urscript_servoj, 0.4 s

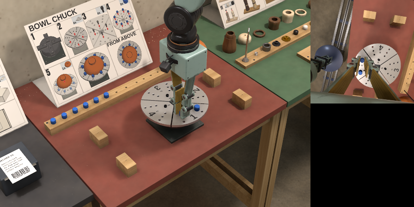R joints -38 32 127 0 21 118, 497 364 134, 0 0 -100, 99 17 0, 17. Torso joints 155. Camera -531 977 1192, 67 -34 -65, -47 -88 -3
servoj([-0.6628, 0.5498, 2.2173, -0.0032, 0.3717, 2.0669])
rq_move(231)
set_torso([0.155])

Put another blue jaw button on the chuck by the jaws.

servoj([-0.6629, 0.5662, 2.2200, -0.0046, 0.3527, 2.0685])
rq_move(239)
